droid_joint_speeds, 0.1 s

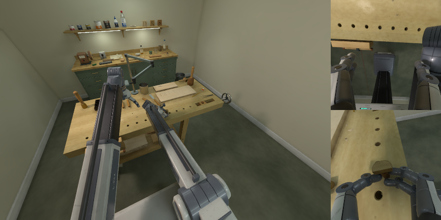R joints -1 81 235 -46 -82 -168, 708 -333 30, 4 -71 -71, -100 4 -9, 7, tips 0 -16 130, 12 12 131, -12 3 127. L joints -17 109 230 0 -109 107, 639 -10 271, 0 0 -100, 0 -100 0, 126, tips 0 75 145, 12 -74 147, -12 -74 147. Torso joints 715. Camera 37 -32 771, 67 -29 -69, -39 -92 0

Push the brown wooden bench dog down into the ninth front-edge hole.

[0.00, 0.00, 0.000, 0.00, 0.00, 0.00, 1.00, 0.000, -0.060, 0.035, 0.000, 0.061, 0.035, 0.000, 0.018, 0.018, 0.00, 0.00, 0.000, 0.00, 0.00, 0.00, 0.00, 0.000, 0.000, 0.000, 0.000, 0.000, 0.000, 0.000, 0.000, 0.000, 0.000]
